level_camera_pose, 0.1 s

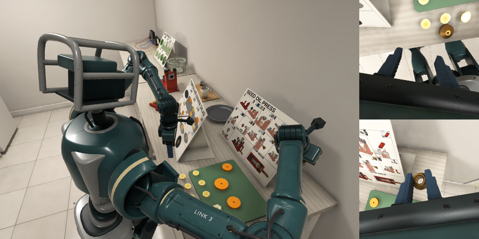R 379 517 533, 51 74 43, 65 0 -76, 22. L -65 613 697, 0 100 0, -9 0 -100, 62. Base. Camera 785, -3 55 83, 100 5 0
R595629383551574543565500424022 L484653424500600500491500400062 B500500500

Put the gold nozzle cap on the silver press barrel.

R589623384551574543565500424015 L485661418500600500504500400065
